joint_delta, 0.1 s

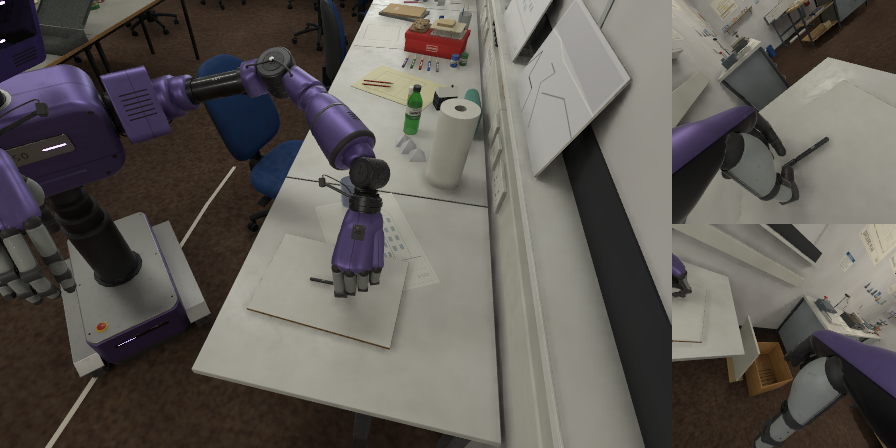R joints 116 8 -64 105 69 -116 86, 660 52 321, 0 0 -100, 100 0 0, 168, tips 26 -18 216, 37 182 218, 7 183 219, -22 184 213, -49 181 180. L joints -47 123 41 67 147 -52 -60, 902 664 30, 1 0 -100, -71 71 -1, 12, tips 29 -55 195, 30 -110 198, 11 -76 130, -17 -70 116, -37 -68 104. Torso joints 205. Camera 1433 297 977, -58 36 -73, 53 85 0

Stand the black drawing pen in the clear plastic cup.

R501500500500500500500500 L499496494507504514492499t499500500i500500500m500500501r500500500l501500500
